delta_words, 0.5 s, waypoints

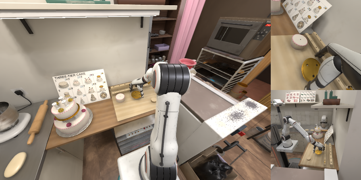R 11 631 669, 0 100 0, -77 0 63, 128, tips 21 -9 177, 33 137 180, 9 145 178, -14 57 93, -30 56 84. Base. Camera 1599, 0 66 75, 100 0 0

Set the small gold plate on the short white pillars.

R down 20 away 1 tipaway 0 close 7t500508501i500506498m500494500l500500500 B500500500
